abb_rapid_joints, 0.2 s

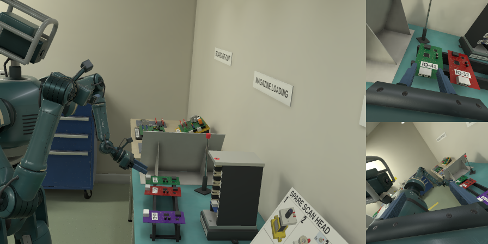R joints 55 26 -3 118 -56 86 11, 316 -96 588, -24 96 -12, 89 17 -42, 110. L joints 14 97 -84 112 -51 -51 -27, 322 542 117, 83 30 -48, 34 -94 1, 50. Torso joints 501. Base. Camera 906 -1201 798, -23 95 -23, 97 25 8
T_ROB_R: MoveAbsJ [54.5,25.6,-3.1,117.6,-56.2,85.9,10.7], vmax, fine, tool0;
T_ROB_R: g_MoveTo 110.0;
T_ROB_L: MoveAbsJ [14.1,96.8,-83.7,111.8,-51.2,-50.7,-27.0], vmax, fine, tool0;
T_ROB_L: g_MoveTo 50.0;
Set_torso [501.4];
Set_base [0.0,0.0,0.0];

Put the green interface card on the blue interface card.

T_ROB_L: MoveAbsJ [14.7,93.0,-82.5,107.5,-50.5,-48.9,-27.8], vmax, fine, tool0;
T_ROB_L: g_MoveTo 50.1;
Set_base [0.2,0.1,0.0];
